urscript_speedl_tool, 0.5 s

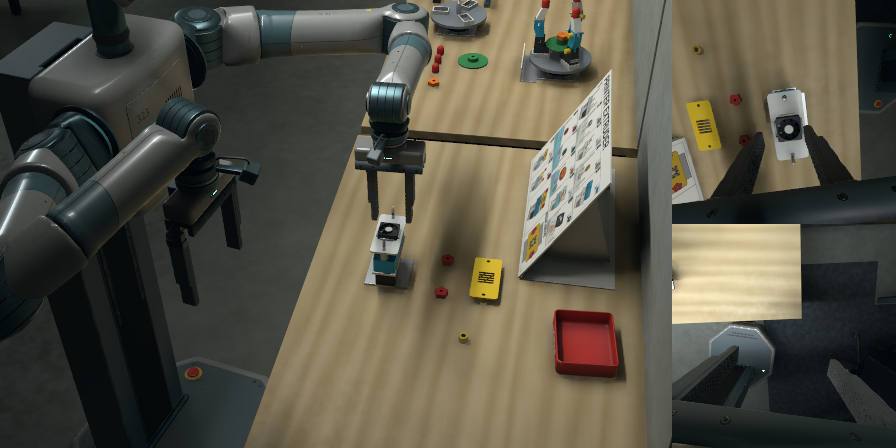R -237 970 1105, 0 100 0, -40 0 -92, 128. L 56 1174 1480, 1 100 0, -98 1 21, 56. Base. Camera 1333, -3 63 78, 100 5 0

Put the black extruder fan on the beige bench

speedl(in_tool([0.000, 0.000, 0.000, 0.00, 0.00, 0.00]), a=5) # right
rq_move(0) # right
speedl(in_tool([0.000, 0.003, 0.014, 0.00, 0.00, 0.00]), a=5) # left
rq_move(142) # left
set_base([0.000, 0.000, 0.000])
